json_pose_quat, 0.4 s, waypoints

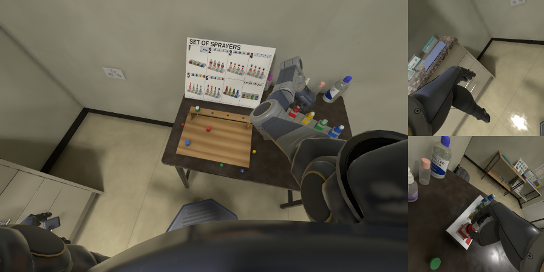R 487 -566 105, -2 -4 -100, -56 -82 4, 15, tips 15 33 124, 23 63 125, 6 62 125, -10 43 56, -22 42 51. L 180 430 164, 0 0 -100, -77 -64 0, 96, tips 15 12 123, 21 -106 124, 4 -106 125, -13 -107 122, -28 -104 102. Base. Camera 96 -15 743, 46 -10 -88, -21 -98 0
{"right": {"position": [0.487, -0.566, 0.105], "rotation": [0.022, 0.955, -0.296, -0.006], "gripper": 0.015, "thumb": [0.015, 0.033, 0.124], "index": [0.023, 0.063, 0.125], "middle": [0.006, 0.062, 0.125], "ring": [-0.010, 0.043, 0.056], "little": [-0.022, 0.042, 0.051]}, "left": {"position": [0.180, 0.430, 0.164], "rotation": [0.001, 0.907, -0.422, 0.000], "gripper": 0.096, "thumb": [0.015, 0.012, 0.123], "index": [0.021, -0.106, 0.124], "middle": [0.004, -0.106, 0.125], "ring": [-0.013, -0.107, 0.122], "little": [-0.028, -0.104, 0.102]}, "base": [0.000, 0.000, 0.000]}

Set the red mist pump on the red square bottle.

{"right": {"position": [0.488, -0.565, 0.104], "rotation": [0.019, 0.955, -0.295, -0.005], "gripper": 0.016, "thumb": [0.015, 0.031, 0.124], "index": [0.024, 0.065, 0.125], "middle": [0.006, 0.064, 0.125], "ring": [-0.011, 0.042, 0.056], "little": [-0.021, 0.042, 0.051]}}
